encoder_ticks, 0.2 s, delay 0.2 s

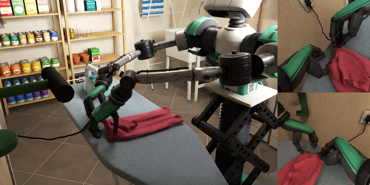R joints 80 39 -79 74 97 -30 23, 671 -73 932, 1 64 -77, 98 16 15, 0, tips 16 43 122, 22 57 125, 5 55 125, -12 51 122, -28 53 109. L joints 98 12 -99 48 96 -52 12, 681 12 919, -13 -5 -99, -89 45 10, 41, tips 15 -19 125, 21 -75 125, 4 -75 125, -12 -75 121, -28 -77 109. Torso joints 237. Base. Camera 963 750 1388, -45 -80 -38, -87 50 -2
2955,2496,1153,2893,3152,1712,2312,0,16,43,122,22,57,125,5,55,125,-12,51,122,-28,53,109,3165,2181,923,2598,3140,1458,2185,41,15,-19,125,21,-75,125,4,-75,125,-12,-75,121,-28,-77,109,237,0,0,2048

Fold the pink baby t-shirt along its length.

2955,2496,1153,2893,3152,1712,2312,0,17,57,116,21,45,121,5,51,123,-12,51,122,-28,53,109,3154,2184,918,2609,3126,1478,2191,40,15,-18,124,21,-74,125,4,-74,125,-12,-76,121,-28,-76,109,237,0,0,2048
